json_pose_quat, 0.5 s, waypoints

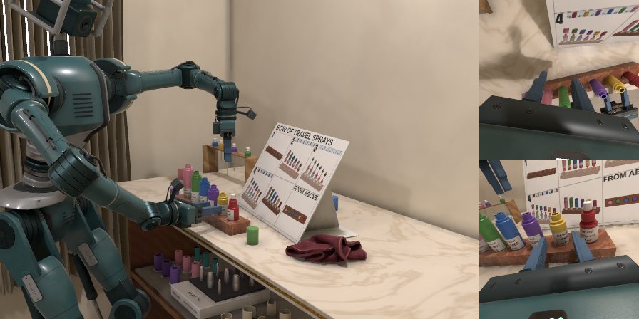R 451 60 60, 55 83 -8, 83 -55 1, 45. L 428 280 163, 3 -2 -100, 37 -93 3, 44. Base. Camera 956 -1338 497, -28 94 -20, 96 29 0
{"right": {"position": [0.451, 0.060, 0.060], "rotation": [0.319, -0.646, -0.349, -0.599], "gripper": 0.045}, "left": {"position": [0.428, 0.280, 0.163], "rotation": [0.013, 0.982, 0.188, 0.013], "gripper": 0.044}, "base": [0.000, 0.000, 0.000]}

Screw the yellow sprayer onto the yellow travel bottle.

{"right": {"rotation": [0.319, -0.646, -0.349, -0.600]}, "left": {"position": [0.371, 0.423, 0.175], "rotation": [0.012, 0.863, 0.505, 0.009]}}
